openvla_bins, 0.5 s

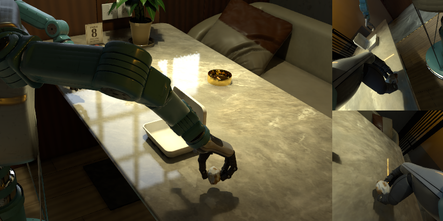R 137 173 1118, -1 86 51, 99 -5 10, 31, tips 15 16 124, 21 61 125, 4 62 125. L -339 -91 1548, -1 86 50, -73 -35 59, 25, tips 15 -16 124, 22 -56 126, 4 -57 125. Camera 766, 3 -86 -50

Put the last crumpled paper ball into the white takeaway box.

106 88 136 129 66 94 42 128 128 128 128 128 128 128 128 128 171 120 80 141 111 110 27 128 128 128 128 128 128 128 128 128
